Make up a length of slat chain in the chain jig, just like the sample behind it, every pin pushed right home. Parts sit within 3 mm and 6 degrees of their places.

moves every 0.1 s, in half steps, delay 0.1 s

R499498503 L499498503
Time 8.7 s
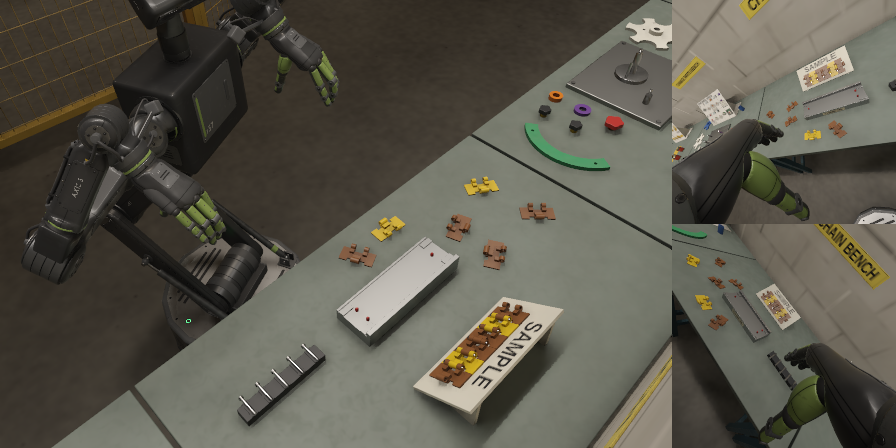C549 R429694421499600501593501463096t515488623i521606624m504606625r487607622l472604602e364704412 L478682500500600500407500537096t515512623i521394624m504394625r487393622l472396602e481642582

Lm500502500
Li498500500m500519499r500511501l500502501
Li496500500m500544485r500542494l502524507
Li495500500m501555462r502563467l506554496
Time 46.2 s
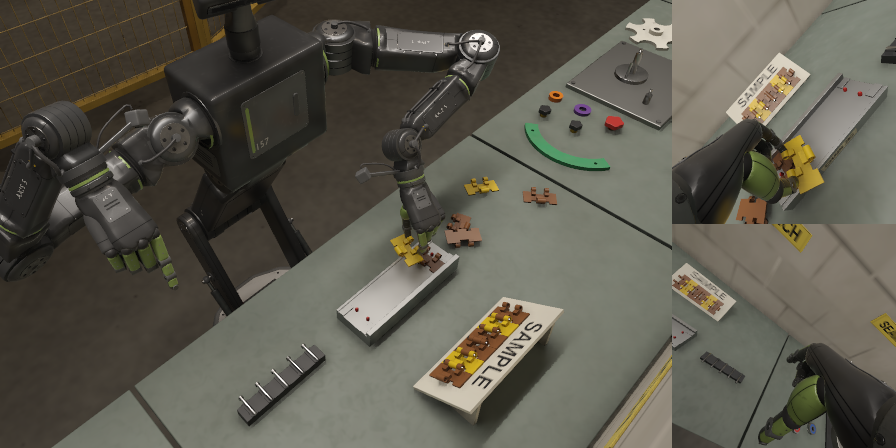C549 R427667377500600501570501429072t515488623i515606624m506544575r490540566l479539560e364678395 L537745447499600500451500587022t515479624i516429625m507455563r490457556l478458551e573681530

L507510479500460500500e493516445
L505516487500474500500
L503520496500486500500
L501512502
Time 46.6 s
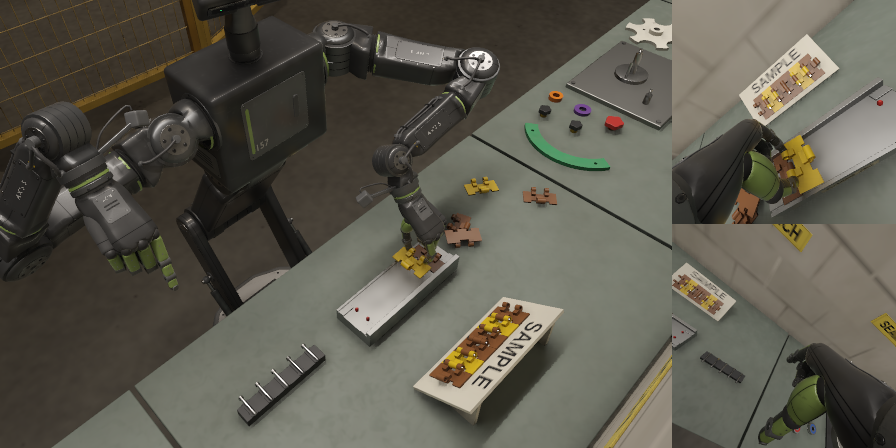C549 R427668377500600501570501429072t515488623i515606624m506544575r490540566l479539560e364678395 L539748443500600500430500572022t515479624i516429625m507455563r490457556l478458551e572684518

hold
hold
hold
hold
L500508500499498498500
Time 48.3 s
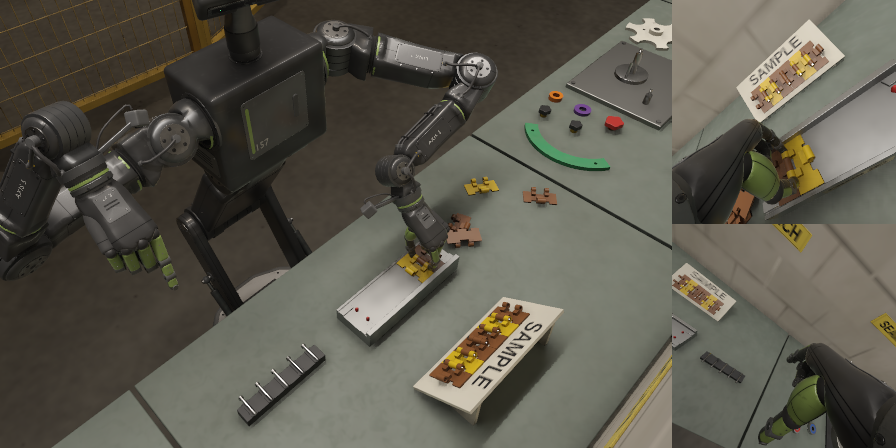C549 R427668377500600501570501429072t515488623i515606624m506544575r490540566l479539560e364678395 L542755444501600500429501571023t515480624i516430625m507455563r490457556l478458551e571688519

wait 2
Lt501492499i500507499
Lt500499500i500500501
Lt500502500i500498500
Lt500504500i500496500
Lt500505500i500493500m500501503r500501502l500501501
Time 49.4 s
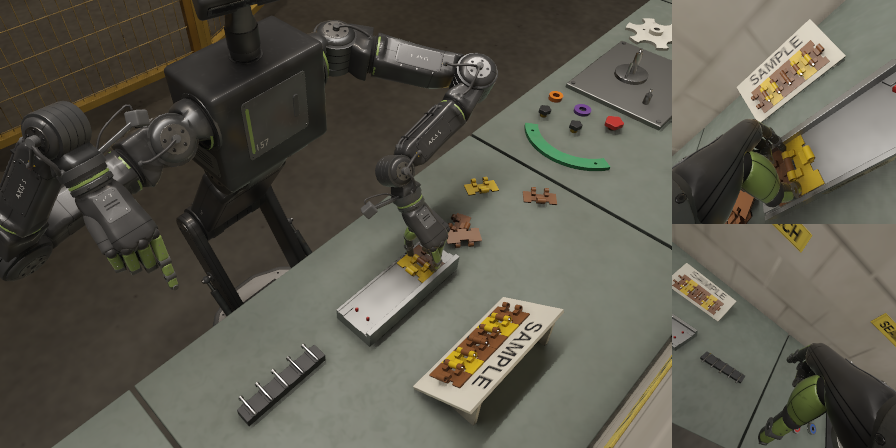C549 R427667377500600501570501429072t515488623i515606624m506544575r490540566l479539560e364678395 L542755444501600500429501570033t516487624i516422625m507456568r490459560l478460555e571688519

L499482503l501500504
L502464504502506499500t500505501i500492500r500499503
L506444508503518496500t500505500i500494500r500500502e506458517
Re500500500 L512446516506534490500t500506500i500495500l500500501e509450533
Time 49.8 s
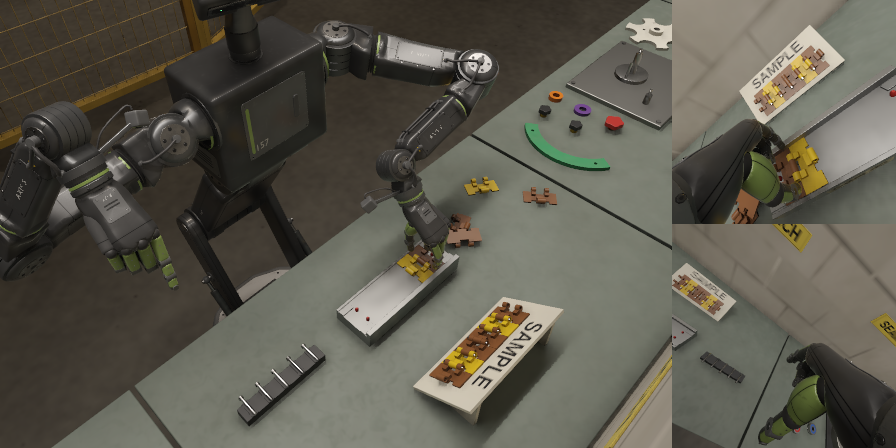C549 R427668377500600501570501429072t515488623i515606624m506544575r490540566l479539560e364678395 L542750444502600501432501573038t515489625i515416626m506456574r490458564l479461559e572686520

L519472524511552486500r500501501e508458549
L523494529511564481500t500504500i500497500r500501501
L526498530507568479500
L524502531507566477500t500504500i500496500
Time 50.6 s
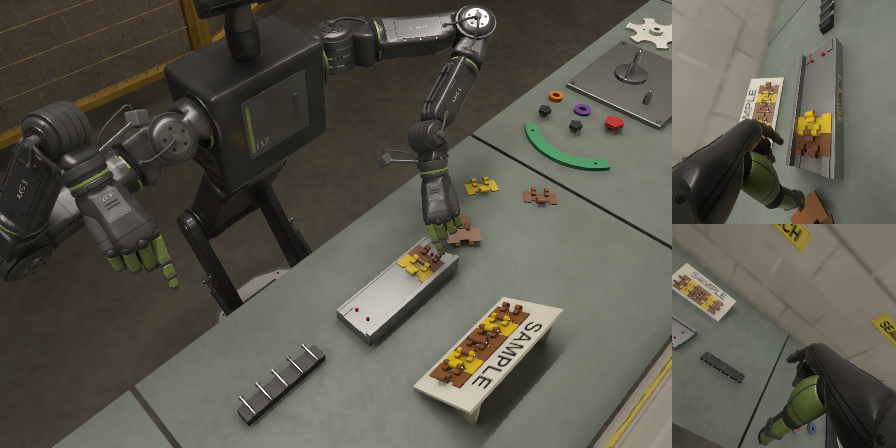C549 R427668377500600501570501429072t515488623i515606624m506544575r490540566l479539560e364678395 L552745455532594495516500599053t515499625i515407626m506456574r490460566l479461560e572673544

L526502534492566479500
L521502530491556482500t500504500i500496500
L515500522492540488500
L511500513496528491500e496464500
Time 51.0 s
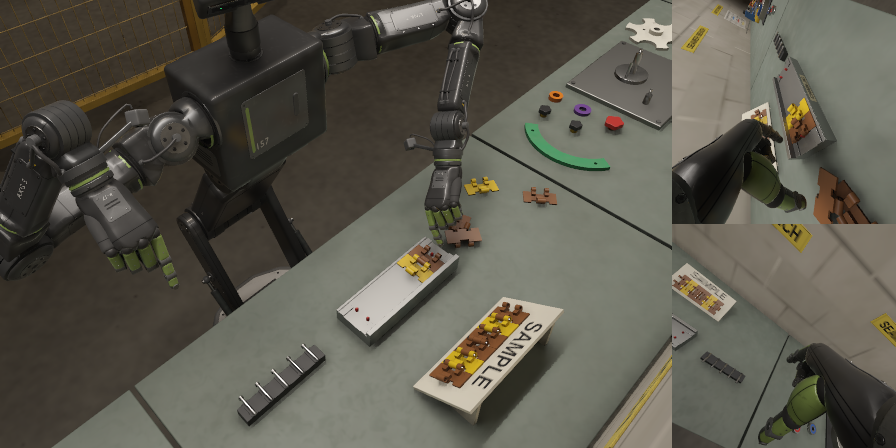C549 R427667378500600501570501429072t515488623i515606624m506544575r490540566l479539560e364678395 L558745460538589473556501583059t515503625i515403626m506456574r490460566l479461560e569669557

L510500511497522493500e497464495
L508500512497520495500e496478502
L509500514496520495500e495492509
L511500513495522494500t500502500i500498500
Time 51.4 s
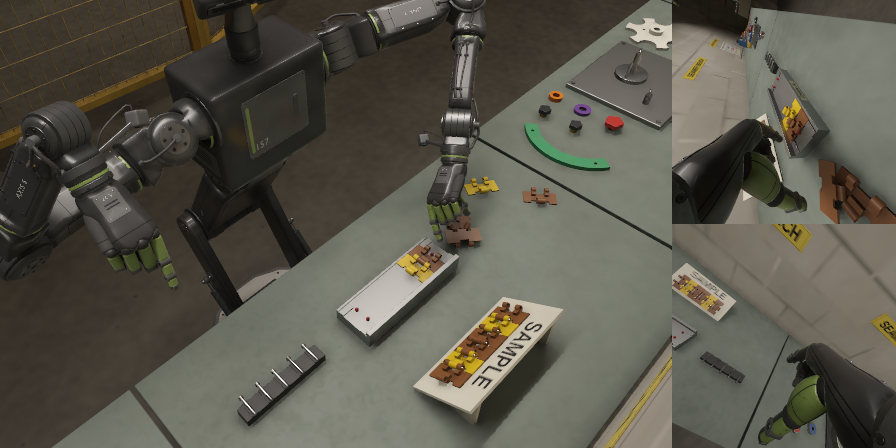C549 R427668377499600501570501429072t515488623i515606624m506544575r490540566l479539560e364678395 L559745462537586464569500572061t515504625i515402626m506456574r490460566l479461560e568663558

L511500514492528493500
L513502518492532493500
L514500520490534494500
Re501500502 L514500520490538494500t500502500i500498500e490540525
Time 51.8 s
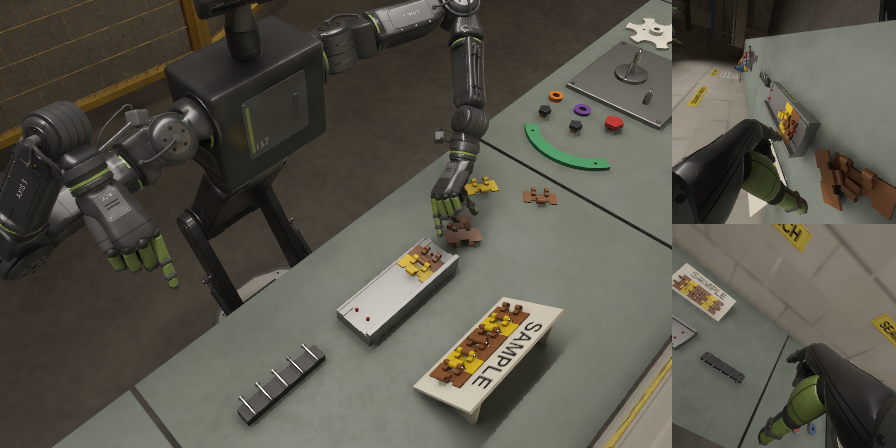C549 R427667378500600501570501429072t515488623i515606624m506544575r490540566l479539560e364678395 L562746465532582452583500556064t515506625i515400625m506456574r490460566l479461560e566670565

L519502522488546493500e490538516
L526506525483554493500t500502499i500498499
L523522524481552494500
L518542518483540497500
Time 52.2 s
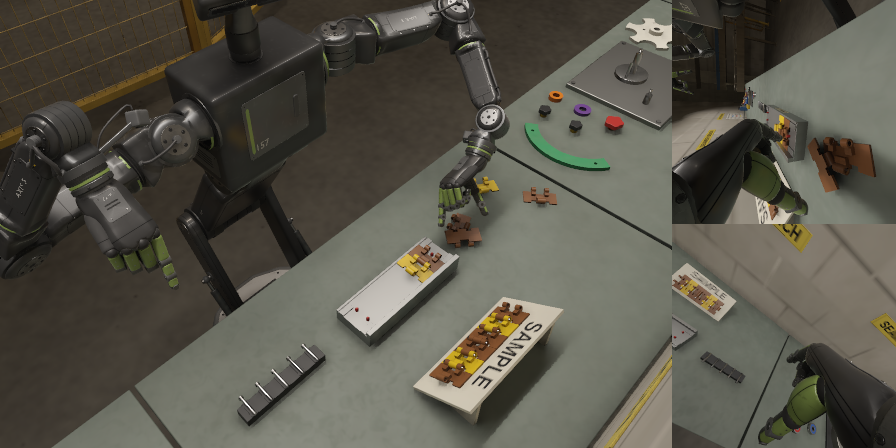C549 R427667378500600501570501429072t515488623i515606624m506544575r490540566l479539560e364678395 L567747469516575435597500525065t515508624i515400626m506456574r490460566l479461560e564678569

L511548508490524498500e507528479
L504538503e503526488
L499520503i500495499
hold
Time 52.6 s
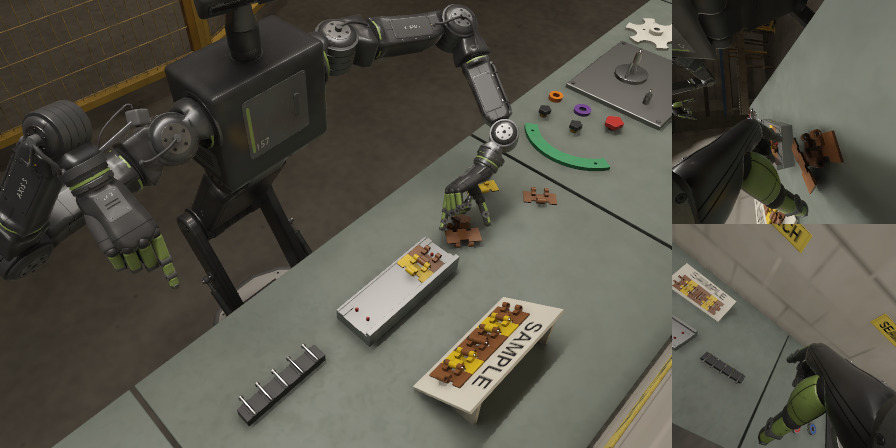C549 R427667377500600501570501429072t515488623i515606624m506544575r490540566l479539560e364678395 L568756471507571429600500510065t515509624i515402626m506456574r490460566l479461560e566684564

L498498501
hold
hold
hold
hold
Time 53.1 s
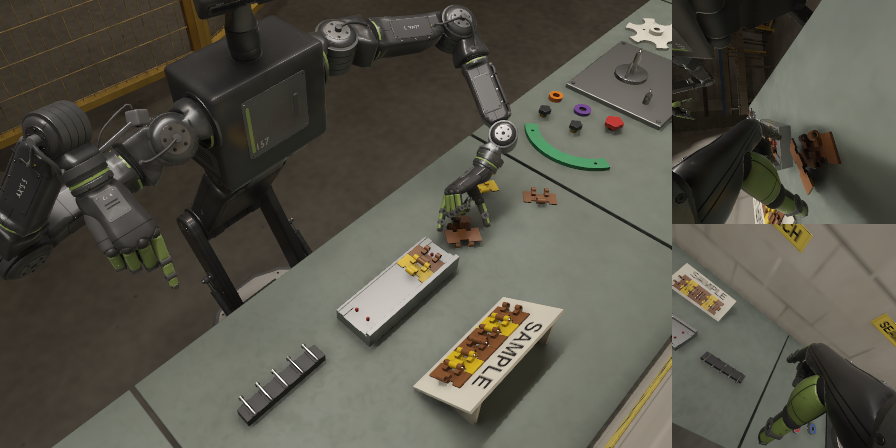C549 R427667378500600501570501429072t515488623i515606624m506544575r490540566l479539560e364678395 L568756471507571430600500510068t515509624i515397624m506456574r490460566l479461560e566684564

hold
hold
hold
hold
hold
L499498503
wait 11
L500504500
L500512500
L498520501
L498524501e501516493
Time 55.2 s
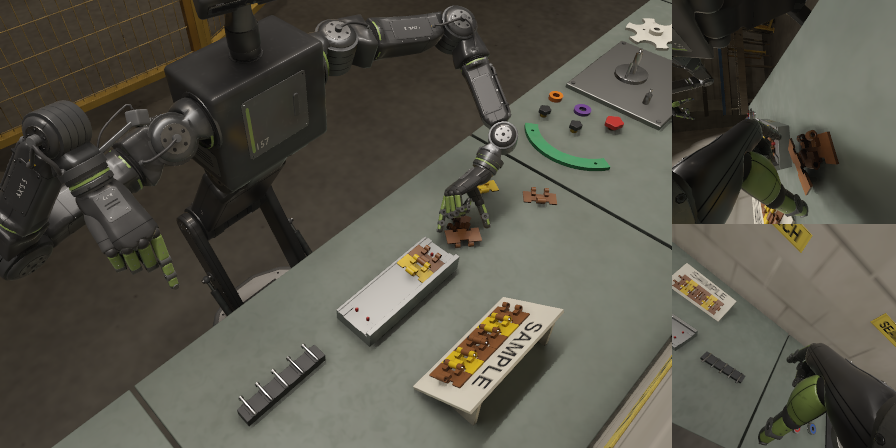C549 R427667378500600501570501429072t515488623i515606624m506544575r490540566l479539560e364678395 L568757470507571430600500510068t515509624i515397624m506456574r490460566l479461560e566685564

L498518501e498520496
L498512501e497516499
L499506503
hold
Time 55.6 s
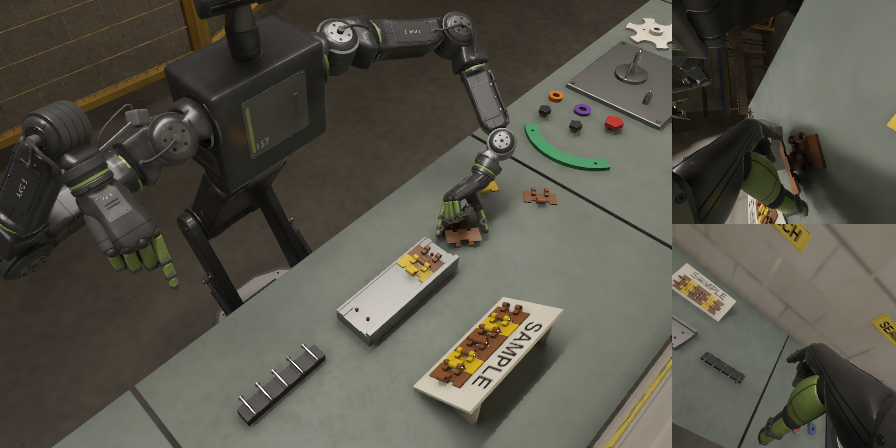C549 R427667378500600501570501429072t515488623i515606624m506544575r490540566l479539560e364678395 L568762470507571430600500510068t515509624i515397624m506456574r490460566l479461560e566688563

hold
Lt500492501i500508501
Li500513501
Lt500493500i500506500
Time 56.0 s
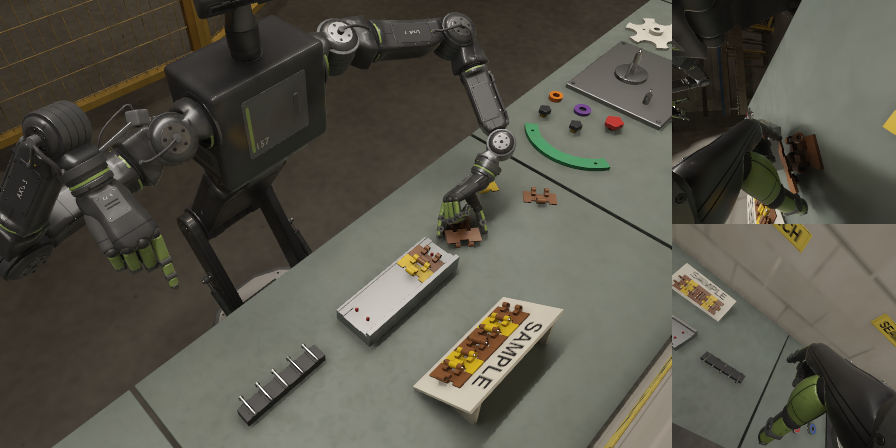C549 R427667378500600501570501429072t515488623i515606624m506544575r490540566l479539560e364678395 L568762470507571430600500510061t515505624i515402625m506456574r490460566l479461560e566688563

Lt500495500i500504500
Lt500497501
Lt500492501i500510501m500501498r500500498l500500498
Lt501485501i501516501m500500497r500500497
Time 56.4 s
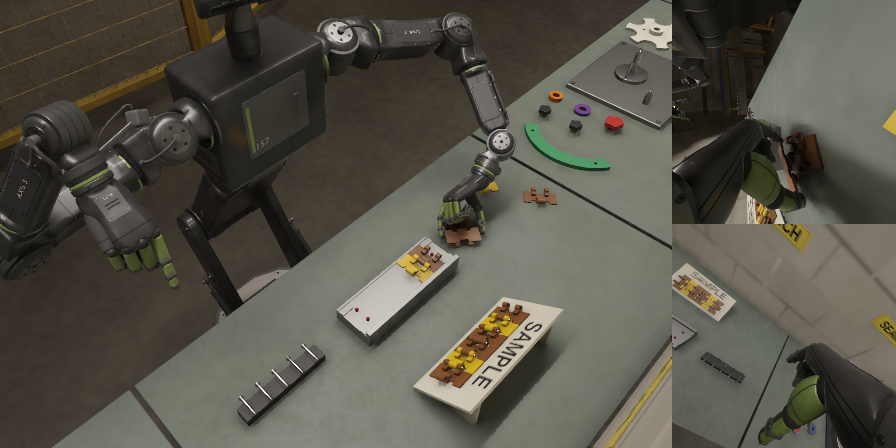C549 R427667378500600501570501429072t515488623i515606624m506544575r490540566l479539560e364678395 L568762470507571430600500510055t515501625i515407625m506456574r490460566l479461560e566688563

Lt501484501i501516501m500500497r500500497l501500497
Lt500484500i501517500m500500497r500500497
L498496501m500500497r500500497l501499498
L498492501m500500497r500500497l501500498
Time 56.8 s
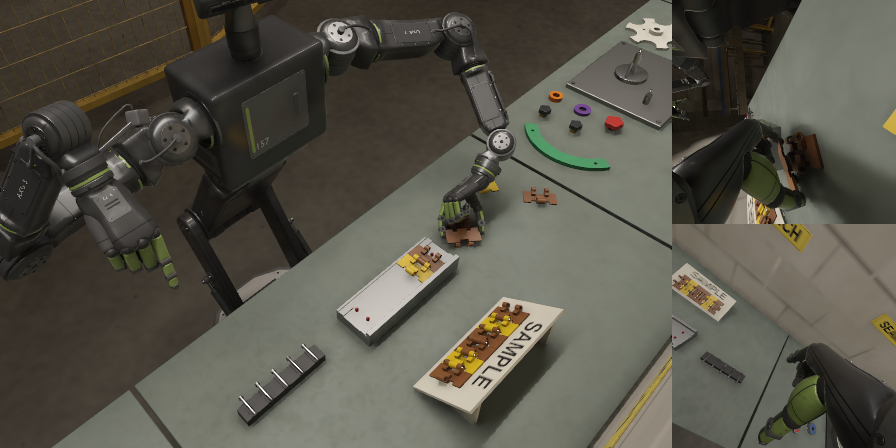C549 R427667378500600501570501429072t515488623i515606624m506544575r490540566l479539560e364678395 L568762470507571430600500510052t515500625i515409626m507456570r490460562l479461556e566688563

L500482500t500483501m500500497r500500497l500500498
L501476502e497498508
L499476503m500500497r500499497l500500498e494502512
L497480504e495502509
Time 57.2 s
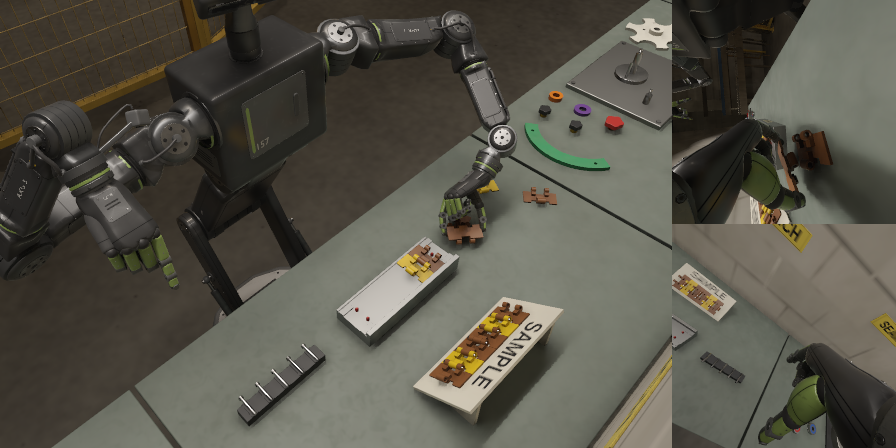C549 R427668378499600501570501429072t515488623i515606624m506544575r490540566l479539560e364678395 L568759470507571430599500510053t515500624i515410626m507456566r490460559l479460554e565688564

L498486501
Lm500499498r499499499l500499499
hold
hold
Lr500499499l500499499
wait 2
L499490503
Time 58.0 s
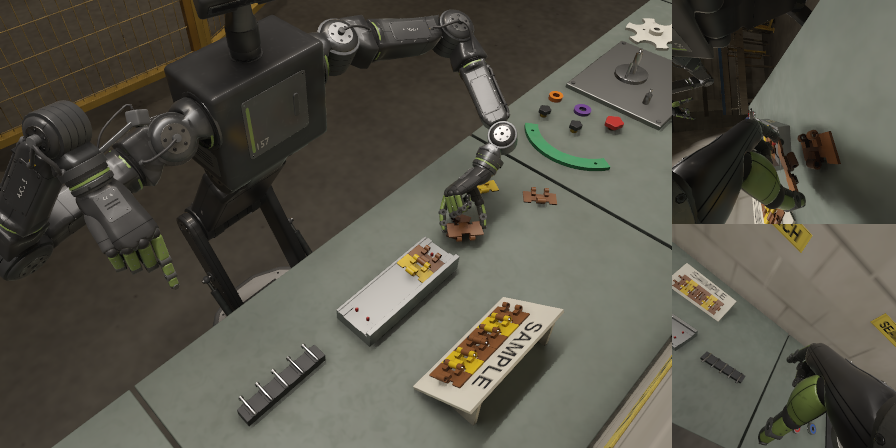C549 R427667378500600501570501429072t515488623i515606624m506544575r490540566l479539560e364678395 L568757470507571430600500510053t515500625i515410626m507455563r490458556l478459551e565688565

L501482502503498501500
L503476501507494501500
L504476500514488502500
L508484498522482505500
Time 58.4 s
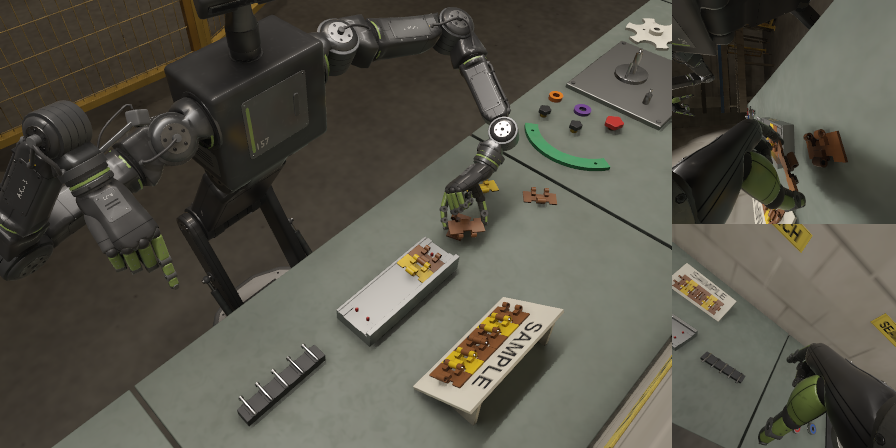C549 R427667378500600501570501429072t515488623i515606624m506544575r490540566l479539560e364678395 L569753470509573433599500513053t515500625i515410626m507455563r490458556l478459551e565686566

L512492497528478507500
L513494496530476508500
L514494497531474509500
L514496497531474509500
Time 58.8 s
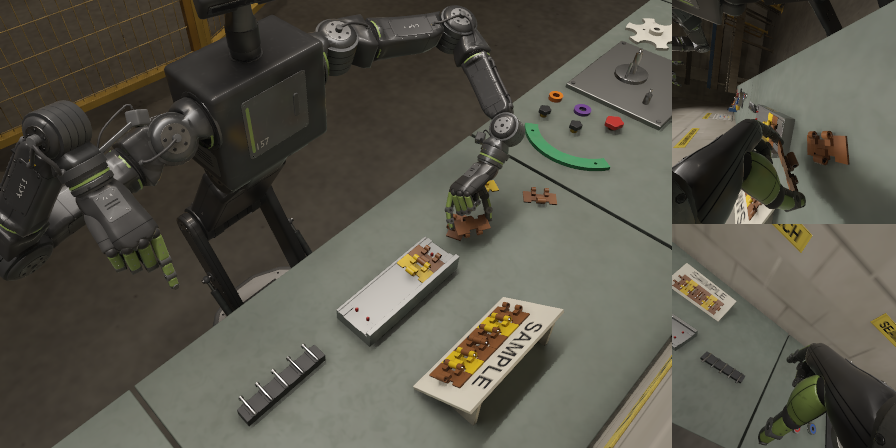C549 R427667378500600501570501429072t515488623i515606624m506544575r490540566l479539560e364678395 L572752470515586451596500529053t515500625i515410626m507455563r490458556l478459551e566684564

L516496497530474512500
L514496497529474515500
L516496497529472515500
L516496497528472517500
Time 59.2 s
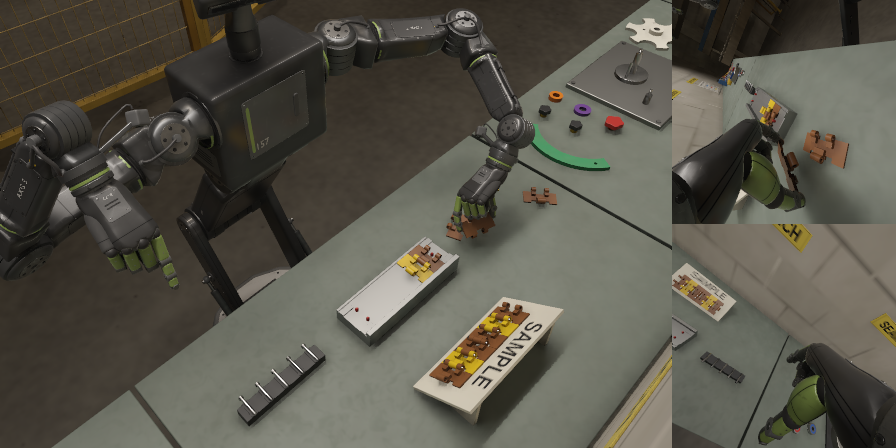C549 R427667378499600501570501429072t515488623i515606624m506544575r490540566l479539560e364678395 L575752470513596475588500548053t515500625i515410626m507455563r490458556l478459551e568683558

L517496498527474518500
L517496498527474518500e512490461
L519496498526474521500
L519498498524474522500
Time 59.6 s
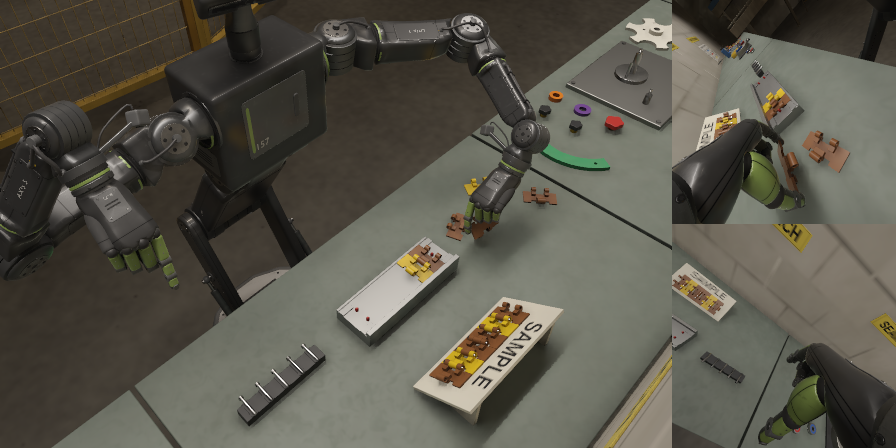C549 R427667378500600501570501429072t515488623i515606624m506544575r490540566l479539560e364678395 L579752470502600498576500564053t515500625i515410626m507455563r490458556l478459551e571682550

L517500498522474523500
L518498500522474523500
L521498501521474525500
L520500499519474526500
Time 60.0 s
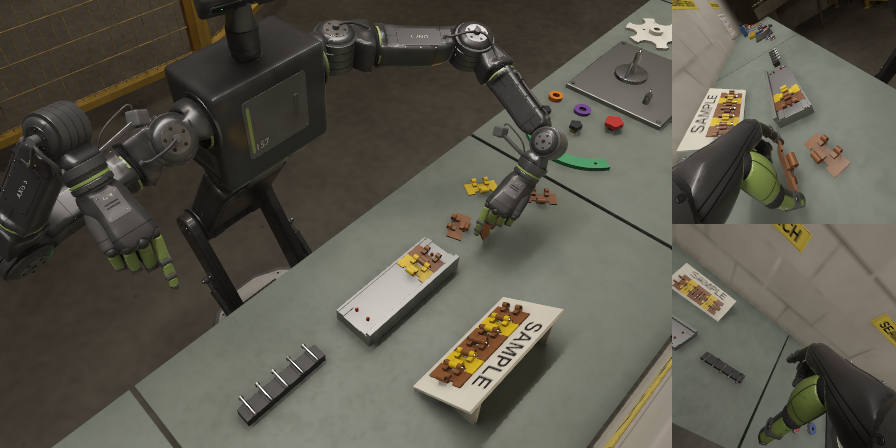C549 R427667378500600501570501429072t515488623i515606624m506544575r490540566l479539560e364678395 L582752470484598513562500578053t515500625i515410625m507455563r490458556l478459551e572683542

L520500499518474527500
L521500501516474528500t502483501r500499500
L521500501514474529500
L519500502513474527500
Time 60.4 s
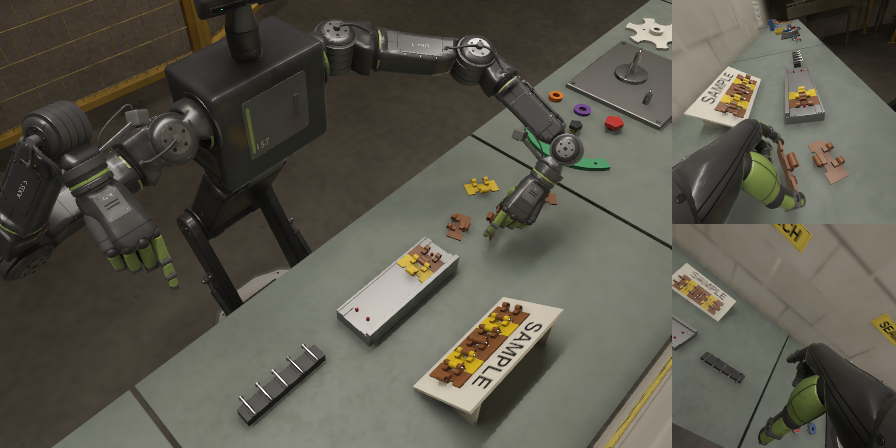C549 R427667377500600501570501429072t515488623i515606624m506544575r490540566l479539560e364678395 L586752470460589520545500589052t515500625i515410625m507455563r490457556l478459551e573686534

L517502503510476526500
L513508505509482522500
L509516505506486517500e491540458
L505518502503492510500e489534468
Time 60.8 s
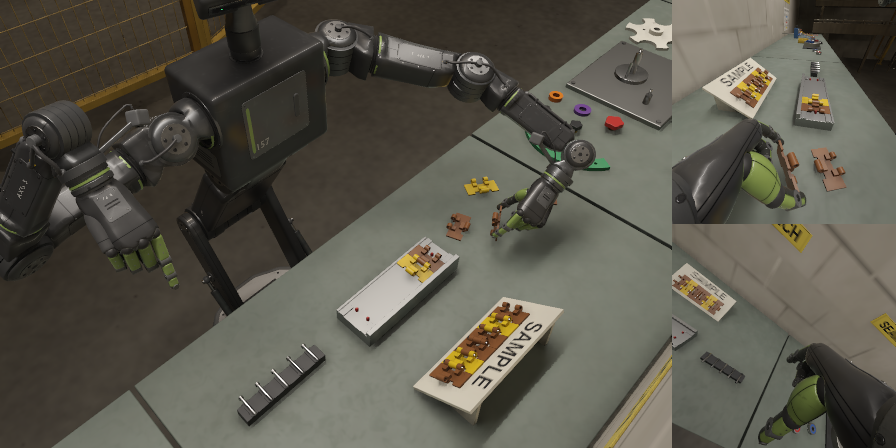C549 R427667378500600501570501429072t515488623i515606624m506544575r490540566l479539560e364678395 L589753470441579519530500595052t516500625i515410625m507455563r490457556l478459551e571692525

L501518502502496504500
L498508501
Lt500483500
hold
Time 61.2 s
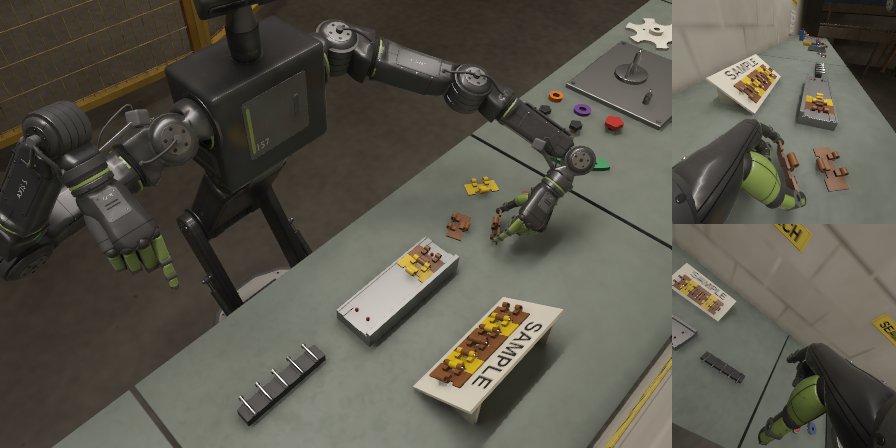C549 R427667378499600501570501429072t515488623i515606624m506544575r490540566l479539560e364678395 L590756470438577518527500596052t516500625i515410625m507455563r490457556l478459551e570696521

L499500503
hold
hold
hold
L498502501t500486501i501514501
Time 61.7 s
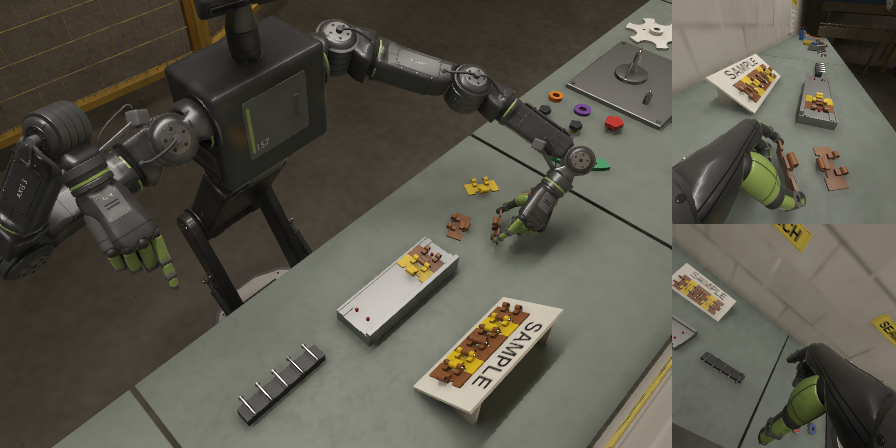C549 R427667377500600501570501429072t515488623i515606624m506544575r490540566l479539560e364678395 L590756470438577518528500596053t515500624i515409625m507455563r490457556l478459551e570696521

L499506503499500503500i501513501
L499506503t499488501i500512501
L499504503499502498500i500511501
L502502499497502490500t500489501
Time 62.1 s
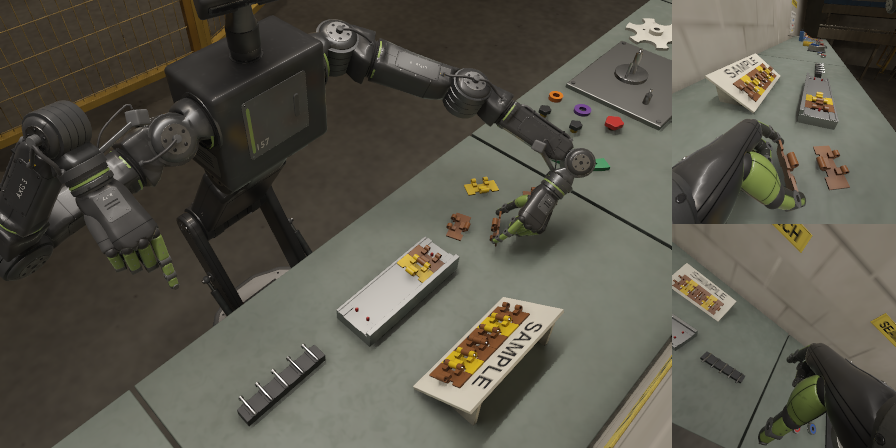C549 R427667378500600501570501429072t515488623i515606624m506544575r490540566l479539560e364678395 L590757470437576518527500596053t515500624i515409626m507455563r490457556l478459551e569698519

L509500500497500484500
L509500500495500480500
L509502500494500478500
L509502500492498479500
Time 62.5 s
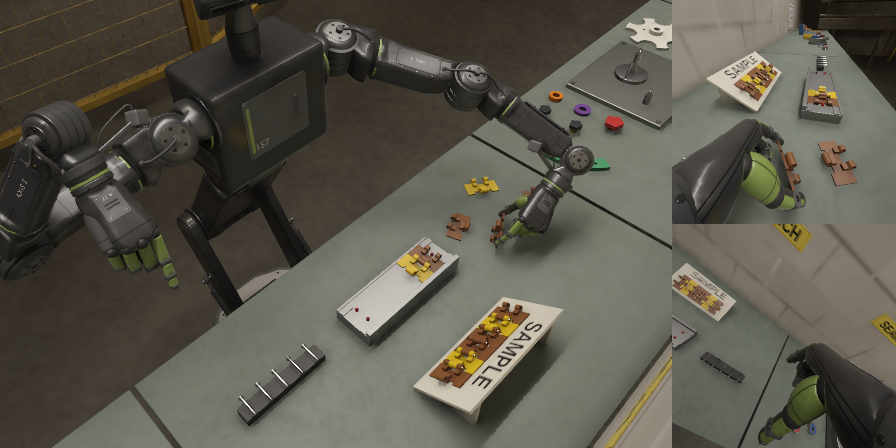C549 R427667378500600501570501429072t515488623i515606624m506544575r490540566l479539560e364678395 L591758470446582516528500596053t515500625i515409626m507455563r490457556l478459551e570696524

L508502498492498479500
L508504498494500478500t500506499i500491499m500501511r500503510l501502508
L506504499494500478500t500507499
L507504501495500480500
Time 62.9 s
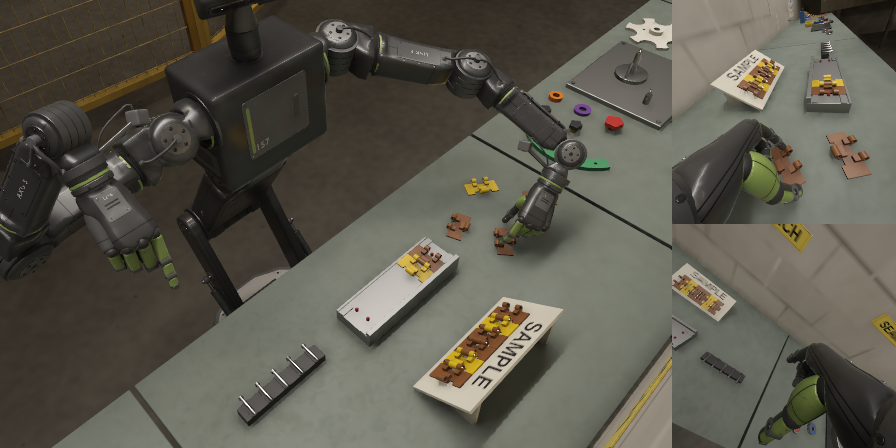C549 R427667378500600501570501429072t515488623i515606624m506544575r490540566l479539560e364678395 L594760469459591512528500596039t515491625i515418627m507456565r490458558l478459553e571693532

L504504500493500481500
L504504500492500479500l500500501
L503506501494500478500m500500501
L503506501495500480500e500488522
